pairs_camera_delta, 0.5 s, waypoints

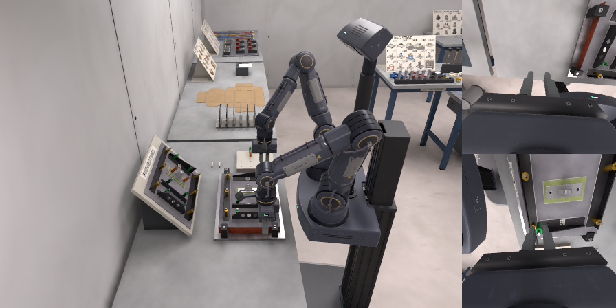R 155 47 1691, 3 84 54, -100 1 4, 15. L 118 254 1254, 3 84 54, 2 -54 84, 22. Base. Camera 1966, -3 -84 -54

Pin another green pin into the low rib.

R: position x=-31 y=+94 z=-121 rotation rx=+0.0 ry=-0.1 rz=+0.0 grip=-15 | L: position x=+0 y=+1 z=-1 | base forward=+0 left=+0 turn_left=+0.0
